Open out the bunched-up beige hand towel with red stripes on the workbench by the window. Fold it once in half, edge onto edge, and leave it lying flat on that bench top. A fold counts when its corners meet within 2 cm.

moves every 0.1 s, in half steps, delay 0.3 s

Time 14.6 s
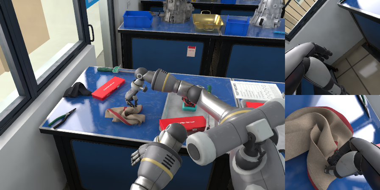C536 R489706512526596504405526484000t512530605i520540605m505542605r492533552l483533547e570667485 L506683395500600500598500482081t513510603i518411604m503410605r489410602l476412586e497660321

R500498500r500500498l500500498
R500488500500502504500r500500498
R500476500499504511500r500500498l500500498
R500468500497506514500r500501498l500501498
R501466503497508514500
R501468503497506514500e524486510
R500470500498506513500r500501499l500501499
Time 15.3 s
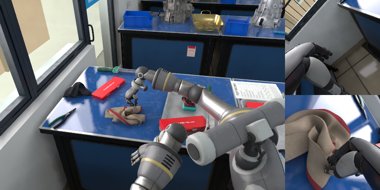C536 R489702512521598504403521485000t512530605i520540605m505541605r492533549l482533544e573667486 L506683395500600500598500482081t513510603i518411604m503410605r489410602l476412586e497660321

R500480500498504508500
hold
Rr499501499
hold
hold
